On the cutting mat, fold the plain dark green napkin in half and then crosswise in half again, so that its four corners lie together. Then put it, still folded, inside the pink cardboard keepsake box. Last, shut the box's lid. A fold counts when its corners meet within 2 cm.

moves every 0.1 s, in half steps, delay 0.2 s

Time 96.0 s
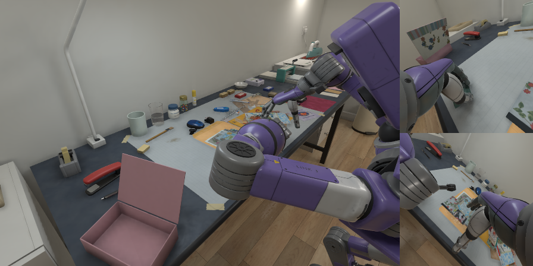C530 R570588419501600499414501550096t515488623i521606624m504606625r487607622e642560460 L521624393481596521593510535022t515471624i521435625m504435625r488435622e515566330

L501506502496502508500
L500506500498500504500t499501501
hold
hold
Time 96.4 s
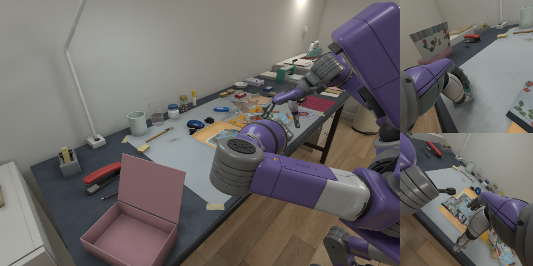C530 R571588419501600499414501550096t515488623i521606624m504606625r487607622e642560460 L522624393477595519593516534021t516471624i521435625m504435625r488435621e516566333

hold
Lt499502501
Lt499505501i500498500m500498500r500496501
L495506497499492498500t498512500i500493500m500493500r500491500e502496506
L493506495499486498500t498514500m500493500r500493500
L493506495500484497500t498514500
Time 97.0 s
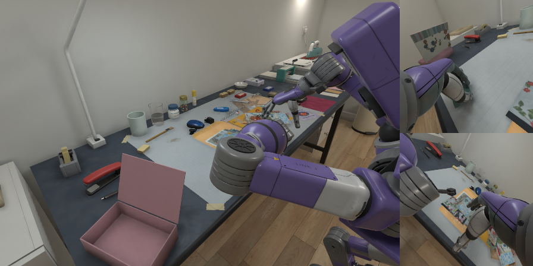C530 R571588419501600499414501550096t515488623i521606624m504606625r487607622e642560460 L522624393476595519592516535021t516470625i521435625m504434625r488434622e516566333

L495504494500484497500t498511500e502490509
L495504494500484497500t498509500e505486509
L496504495500484497500e505488506
hold
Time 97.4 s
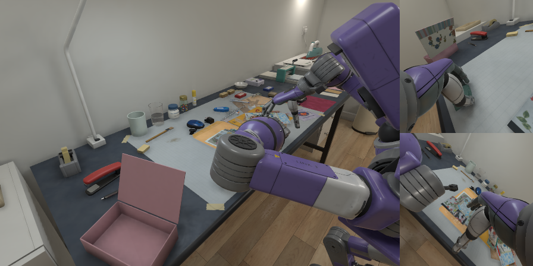C530 R570589419501600499414501550096t515488623i521606624m504606625r487607622e642560460 L520624391476596517588514546039t515481624i521428625m504428625r488427622e516565334

Lt500497500i500501500m500501500r500505500
Lt501489499i500504499m500503499r500506500
L500504500t501483498i500508499m500505499
Lt501483497i500508499
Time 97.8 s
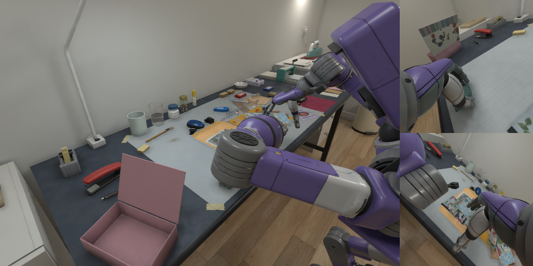C530 R570588419501600499414501550096t515488623i521606624m504606625r487607622e642560460 L520624391477596516585512551041t515483624i521428625m504428625r488428622e517563335

Lt500491498m500503499r500503500
Lt499498500i500502500m500503500r500505500
Lt499503501r500505500
Lt499504502i500499501r500504500
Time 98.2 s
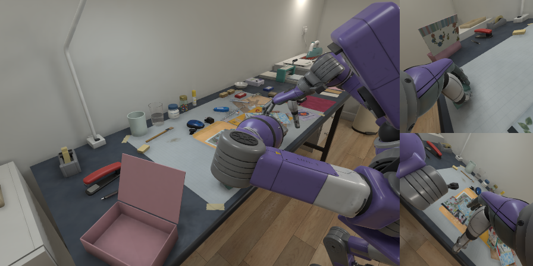C530 R570588419501600499414501550096t515488623i521606624m504606625r487607622e642560460 L520625391477596515585513551017t516466622i521437624m504433624r488433622e517563335

Lt499504502r500503500
Lr500503500
Lm500501500r500503500
Lr500503500
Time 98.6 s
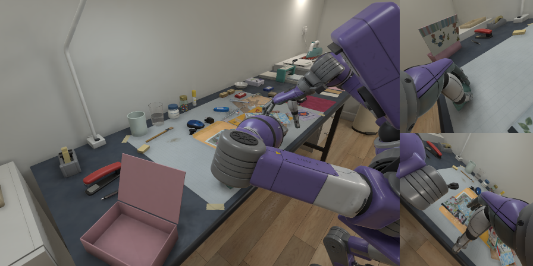C530 R570588419501600499414501550096t515488623i521606624m504606625r487607622e642560460 L520624391476596515585513551020t515470624i521436625m504435624r488438622e517563335

Lm500502501
L500500500t500504501i500498501m500498501r500498500
L500496500t499515502i500486502m500486502r500486502
L500494500t499527501i500474501m500478501r500472501
L500494500t500528499i500472499m500476500r500469500
L500492500m500480499
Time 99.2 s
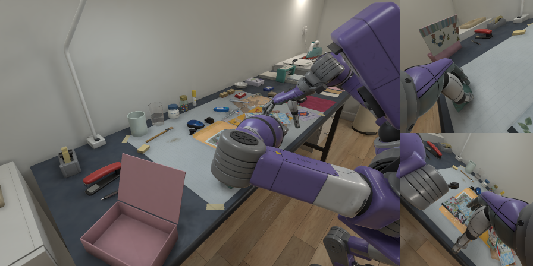C530 R570589419501600499414501550096t515488623i521606624m504606625r487607622e642560460 L520624391477596515585513551027t515474625i521432626m504432626r488436622e517563335

L500490500r500489498
L500486500499498498500t500503500
L500482500498498494500
L497470500495500488500r500499500
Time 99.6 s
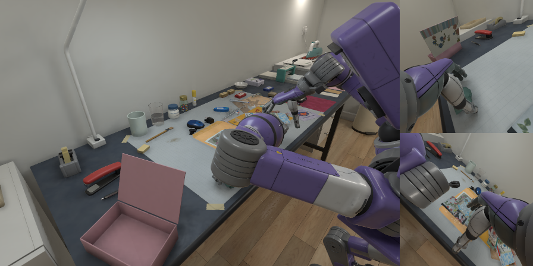C530 R570588419501600499414501550096t515488623i521606624m504606625r487607622e642560460 L520623391477596515585513551079t515500624i521405625m504407626r487406623e517562335

L494456500490498482500
L494448500487498479500
L494444500488500476500e508472491
L494454500490500479500e508476494
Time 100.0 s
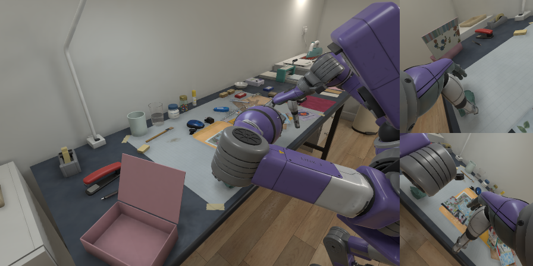C530 R570588419501600499414501550096t515488623i521606624m504606625r487607622e642560460 L520616391484598511585508551083t515502625i521404625m504404626r487404622e517560333

L497478500
L500496500
hold
hold
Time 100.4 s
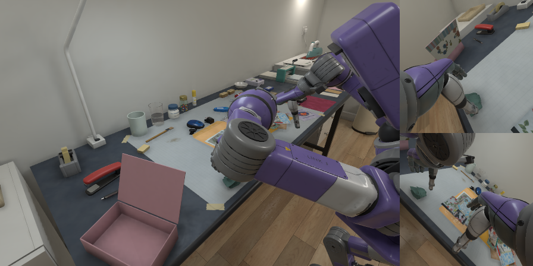C530 R570589419501600499414501550096t515488623i521606624m504606625r487607622e642560460 L519607390497600505586500551083t515502625i521404625m504404626r487403622e519556331

L500502500498516501500t500495500i500506500m500505500r500505500
L498504501497530500500t500490500i500512500m500511500r500511500
L499502498497538500500t500489500i500513500m500512500r500512500
L500502500499538498500t500490500i500512500m500512500r500512500
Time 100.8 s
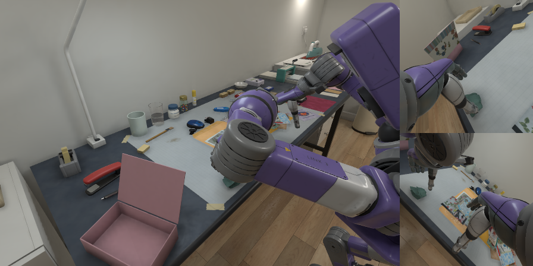C530 R570588419501600499414501550096t515488623i521606624m504606625r487607622e642560460 L519608390497600504588501548082t515501625i521405625m504405626r487404622e518556330

L500502500499536498500t500490500i500512500m500512500r500512500
L500504500497536500500t500490500i500512500m500512500r500512500
L500504500497538500500t500490500i500512500m500513500r500512500e497500466
L499504498499538498500t500491500i500512500m500513500r500512500
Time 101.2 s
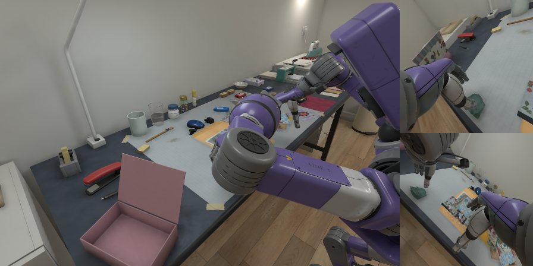C530 R570588419501600499414501550096t515488623i521606624m504606625r487607622e642560460 L519608390499600503598500519049t515487625i521424625m504422626r487422622e517557325

L499502498500538500500t500490500i500510500m500512500r500511500
L500504500498538501500t500489500i500505500m500506500r500506500
L500504500497538500500t500497499i500502499m500502499r500504500
L500504500499536498500t501485495i500510497m500506497e493530464
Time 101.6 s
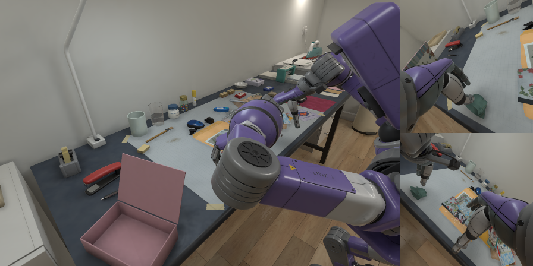C530 R570588419501600499414501550096t515488623i521606624m504606625r487607622e642560460 L519609390500600502600500494026t515477625i521436625m504436626r487435622e517558318

L500504497500536500500t500497500i500501500m500501500
L500506497498536501500t500492498i500503499m500502499e496532467
L502504499500538500500t501485495i500506498m500504499
L502506499500538500500t500503501i500497501m500499501
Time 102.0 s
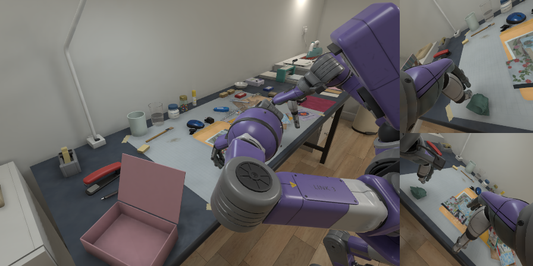C530 R570589419501600499414501550096t515488623i521606624m504606625r487607622e642560460 L519610390500600500593500464009t516465623i521442624m504441625r487439622e516563311

L500506497500538500500t500497499i500501500m500501500
L500506497500536500500t499510504i500494502m500496501
L500506497500536500500i500497501
L503506497500538500500m500498501
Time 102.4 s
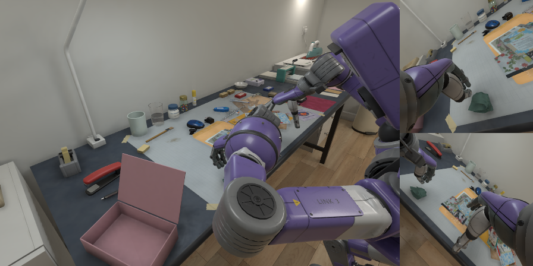C530 R570588419501600499414501550096t515488623i521606624m504606625r487607622e642560460 L519611389499600500580500440004t516461622i521443624m504442625r487439622e516568303

L503506497500538500500
L500506497500536500500
L502508496499536498500
L502508496499538498500
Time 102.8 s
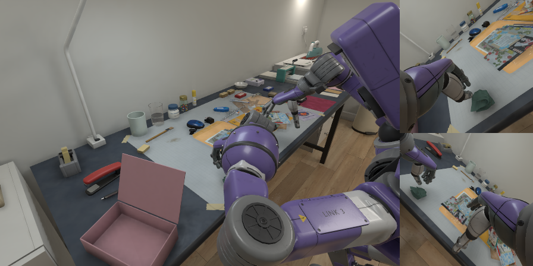C530 R570588419501600499414501550096t515488623i521606624m504606625r487607622e642560460 L520612389499600500563500422013t515467624i521439625m504439625r487439622e517571297

L500506497502538499500
L500506497502538499500
L502508496500538500500
L503508497500536500500
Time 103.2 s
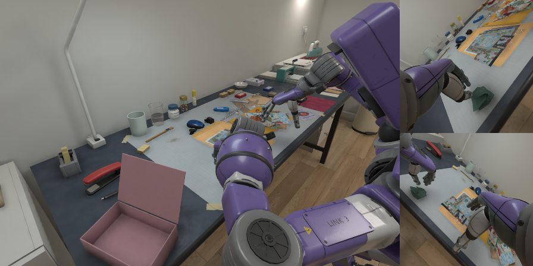C530 R570588419501600499414501550096t515488623i521606624m504606625r487607622e642560460 L520614388500600500536500407013t515467625i521439625m504440625r487439622e518574292

L503506497500536500500
L500506497500536500500
L499504498500522500500
hold
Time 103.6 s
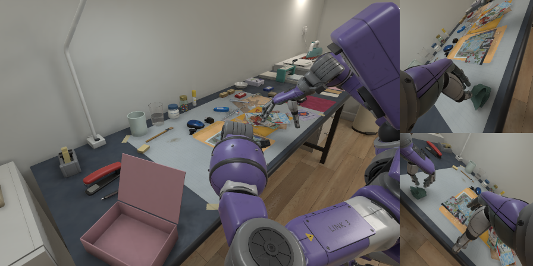C530 R570588419501600499414501550096t515488623i521606624m504606625r487607622e642560460 L521615388500600500510500400013t515467625i521439625m504440625r487439622e519576290

hold
L500500500500500500500t501496500i500504500m500503500r500504500
hold
Lm500503500
Lt500499500
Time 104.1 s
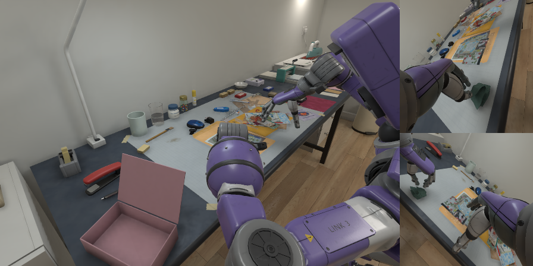C530 R570588419501600499414501550096t515488623i521606624m504606625r487607622e642560460 L521615387500600500503500400010t515466625i521441625m504441625r487440622e519576290

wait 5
L506514500503500500500
L508528501504502499500
L504532499504502499500e504504489
L502528499
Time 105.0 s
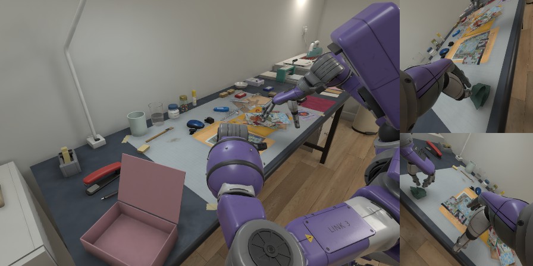C530 R570588419501600499414501550096t515488623i521606624m504606625r487607622e642560460 L521617388499600501503501400006t515463625i521443625m504443625r487443622e519576289

L500520500
L500520500
L500516500
L500510500
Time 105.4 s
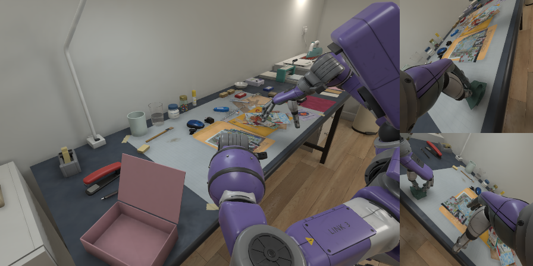C530 R570588419501600499414501550096t515488623i521606624m504606625r487607622e642560460 L522622388500600502503502400006t515463625i521443625m504443625r487443622e520577288

hold
L500504500
hold
hold
hold
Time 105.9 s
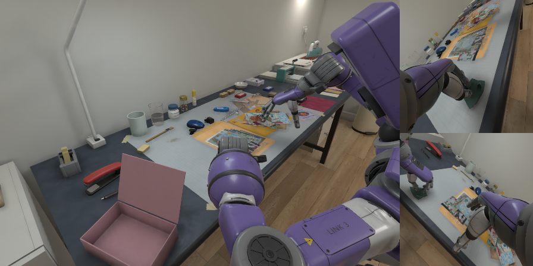C530 R570588419501600499414501550096t515488623i521606624m504606625r487607622e642560460 L522624388500600503503503400005t515463624i521444625m504443625r487443622e520578288

hold
L500506500
hold
hold
hold
hold
hold
Lt498515500
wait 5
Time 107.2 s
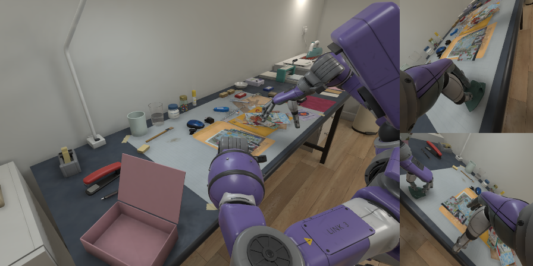C530 R570589419501600499414501550096t515488623i521606624m504606625r487607622e642560460 L522625388500600503503503400011t514470624i521445625m504444625r487443622e519578288

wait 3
L500498503
L500494506
L499488508
L499480508500498500500t500502500
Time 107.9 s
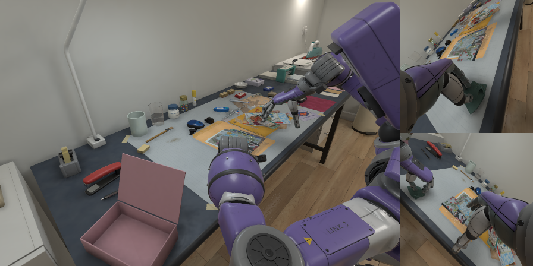C530 R570588419501600499414501550096t515488623i521606624m504606625r487607622e642560460 L522624388500600502503502400017t514476624i521445625m504443625r487443622e519578288

L501470510500490500500
L499464511499482498500
L501472507497482500500
L500486503
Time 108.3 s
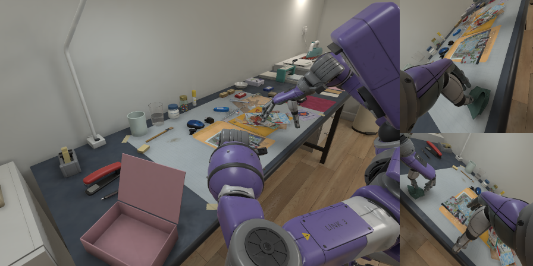C530 R570588419501600499414501550096t515488623i521606624m504606625r487607622e642560460 L522619390500600502507502400020t513479624i521444625m504443625r487443622e519577290

L500496500
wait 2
Lt502487500i500493500m500493500r500493500
Lt502485500
hold
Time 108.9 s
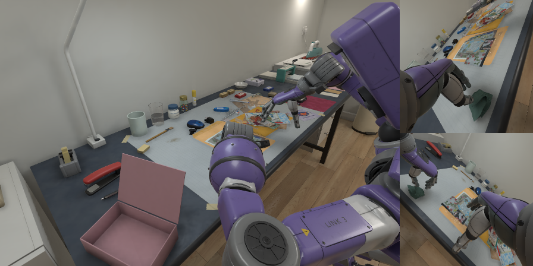C530 R570588419501600499414501550096t515488623i521606624m504606625r487607622e642560460 L522616391500600501514501401020t513479624i521444625m504443625r487443622e518575292

hold
hold
hold
hold
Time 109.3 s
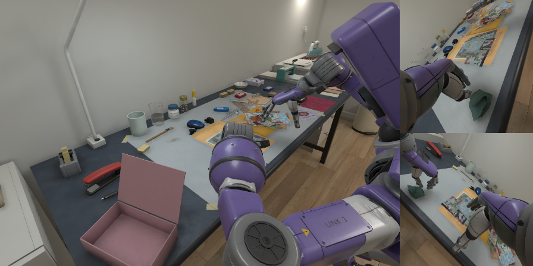C530 R570588419501600499414501550096t515488623i521606624m504606625r487607622e642560460 L522617391500600501514501401012t516464624i521437625m504436625r487436622e518575292

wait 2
L497498481510504502500
L495498460518508503500
L491496450523508502500
L491496452524510501500
L491498452524510501500
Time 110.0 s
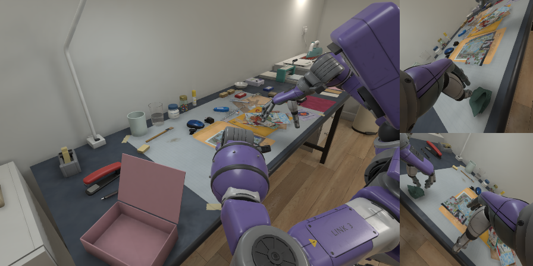C530 R570589419501600499414501550096t515488623i521606624m504606625r487607622e642560460 L521616387499600508511508401012t516464624i521437625m504436625r487436622e521577285

L493500451524510501500
L495510460524508501500
L494522471524504501500
L496532485518502500500
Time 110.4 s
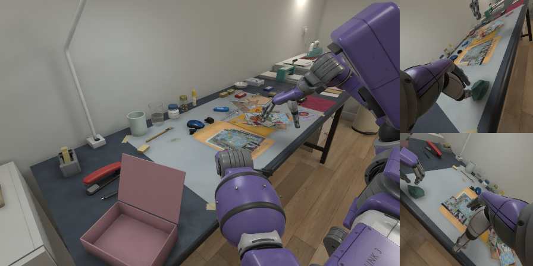C530 R570588419501600499414501550096t515488623i521606624m504606625r487607622e642560460 L519616377499597525504525403012t516464624i521437625m504436625r487436622e531581269

L499534496513500500500
L500530503
L500522506
L501512510
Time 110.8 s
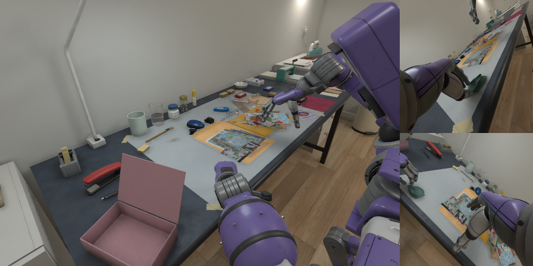C530 R570588419501600499414501550096t515488623i521606624m504606625r487607622e642560460 L519621374499592538502538408012t516464624i521437625m504436625r487436622e537583262

L499508511
L499504508
hold
hold
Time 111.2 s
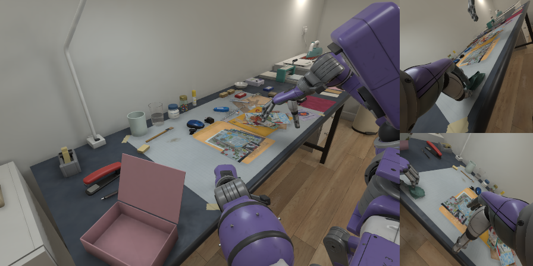C530 R570588419501600499414501550096t515488623i521606624m504606625r487607622e642560460 L519624376499592539502539408012t516464624i521437625m504436625r487436622e536583264

Lt499501501i500508500m500507500r500507500
Lt499500501m500509500r500509500
Li500508500
Lt499501500
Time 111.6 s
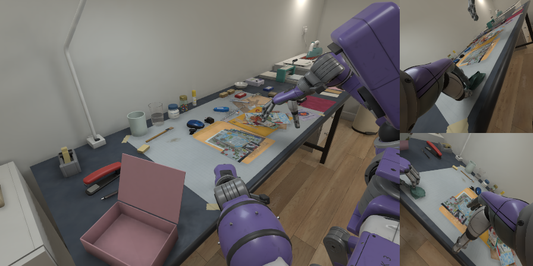C530 R570588419501600499414501550096t515488623i521606624m504606625r487607622e642560460 L519624376499592539502539408008t515463624i521440626m504439626r487439622e535583264

Lt499502500
Lt498503499
Lt498504499
Lt498504499
hold
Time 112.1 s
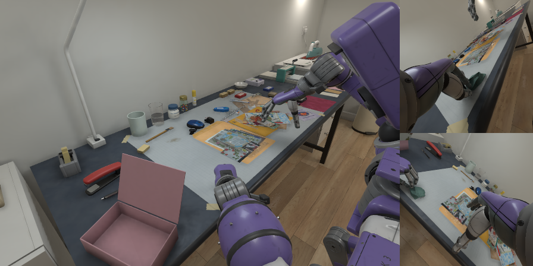C530 R570588419501600499414501550096t515488623i521606624m504606625r487607622e642560460 L519624376499592539502539408003t515463624i521446625m504445625r487445622e535583264

Lt500502501
Lt501500502
Lt502497502
L500500500t503496502
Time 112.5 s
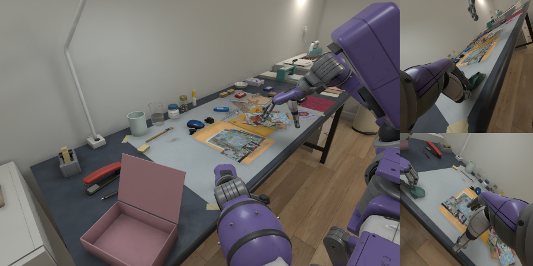C530 R570588419501600499414501550096t515488623i521606624m504606625r487607622e642560460 L519624376499592539502539408005t513465623i521446625m504445625r487445622e535583264

L500494500496502501500t503496501
L502484499490500501500
L500476500482500500500t501500500
L501472502473500499500t499502499
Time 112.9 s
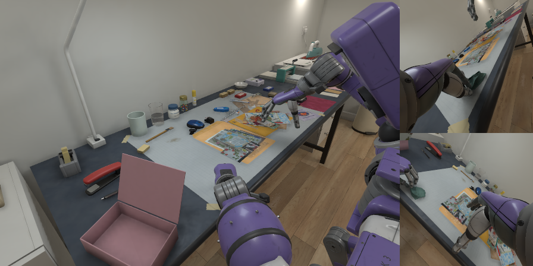C530 R570589419501600499414501550096t515488623i521606624m504606625r487607622e642560460 L519623376499593537501537407000t516461626i521446625m504445625r487445622e535583264

L500474506473500499500t499503499
L498480507477498501500
L500488506487500500500
L501494502494500500500
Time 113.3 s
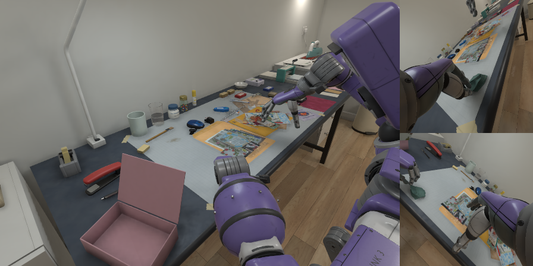C530 R570589419501600499414501550096t515488623i521606624m504606625r487607622e642560460 L519618376500598520502520402002t516462625i521446625m504445625r487445622e531581269

hold
L500500500
hold
hold
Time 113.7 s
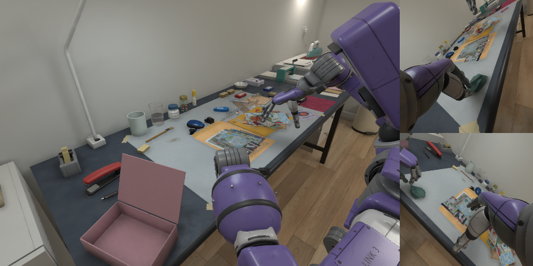C530 R570588419501600499414501550096t515488623i521606624m504606625r487607622e642560460 L519617376500599516502516401003t516463625i521446625m504445625r487445622e529580272

Lt499508500i500492501m500491500r500491500
hold
Li500492500m500491500r500492500
Li500494500m500496500
Li500497499
Lr500499500
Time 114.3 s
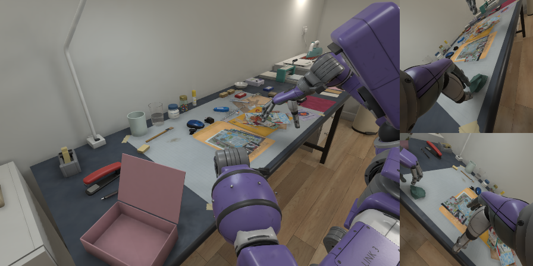C530 R570588419501600499414501550096t515488623i521606624m504606625r487607622e642560460 L519617376500599516502516401018t515470625i521438626m504437625r487436622e529581272

hold
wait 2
L499502508498512501500t500503500i500497500m500497500r500497500
L499506517497524500500
L497512515497528500500
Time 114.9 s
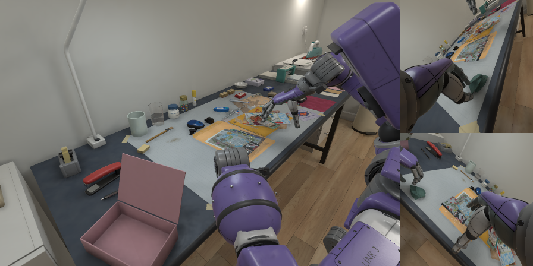C530 R570588419501600499414501550096t515488623i521606624m504606625r487607622e642560460 L519617376500599516502516401021t515471625i521435625m504435625r487435622e529581272

L495516507500524500500
L498520501500514500500
L500522500
L500522500
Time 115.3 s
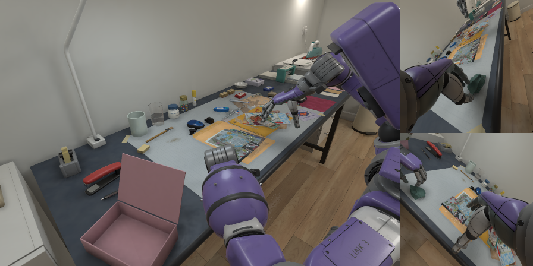C530 R570589419501600499414501550096t515488623i521606624m504606625r487607622e642560460 L518619379502599514485514402027t515474625i521433625m504432625r487432622e526581276

L500520500500500500500
L500516500
L498512501
hold
